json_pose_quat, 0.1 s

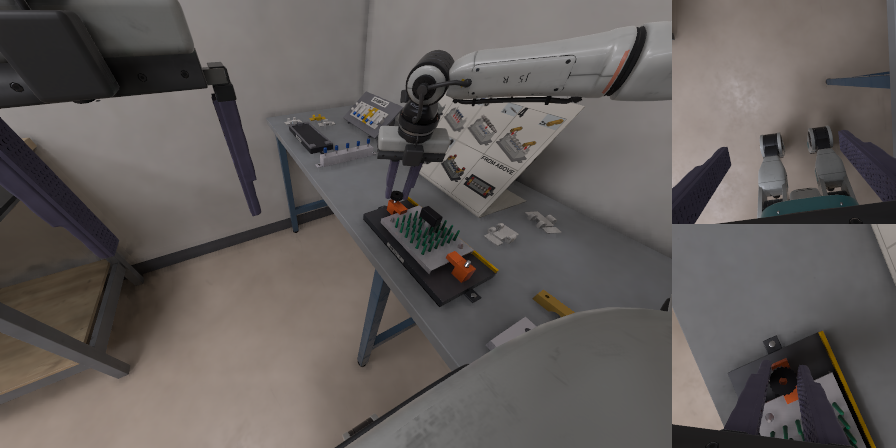R 496 -375 80, 18 -11 -98, -53 -85 0, 31. L 371 31 249, 0 0 -100, 0 -100 0, 128. Base. Head -26 43. Camera 144 -36 405, 66 -32 -68, -44 -90 0
{"right": {"position": [0.496, -0.375, 0.080], "rotation": [0.028, 0.956, -0.275, 0.102], "gripper": 0.031}, "left": {"position": [0.371, 0.031, 0.249], "rotation": [0.001, 1.000, 0.002, 0.000], "gripper": 0.128}, "base": [0.000, 0.000, 0.000], "head": [-0.450, 0.749]}

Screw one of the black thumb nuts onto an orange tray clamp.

{"right": {"position": [0.495, -0.375, 0.077], "rotation": [0.036, 0.931, -0.349, 0.095], "gripper": 0.000}, "head": [-0.448, 0.749]}
